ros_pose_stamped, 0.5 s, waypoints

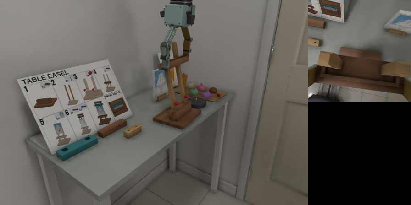R 793 -291 266, 6 1 -100, 8 -100 0, 169. Camera 254 526 486, 59 -71 -39, -78 -63 -2
pose: {position: {x: 0.7931, y: -0.2911, z: 0.2658}, orientation: {x: -0.999, y: -0.042, z: -0.032, w: 0.003}}
gripper: {position: 0.1689}

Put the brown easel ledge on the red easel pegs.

pose: {position: {x: 0.7716, y: -0.2937, z: 0.1659}, orientation: {x: -0.999, y: -0.037, z: -0.038, w: 0.001}}
gripper: {position: 0.1595}
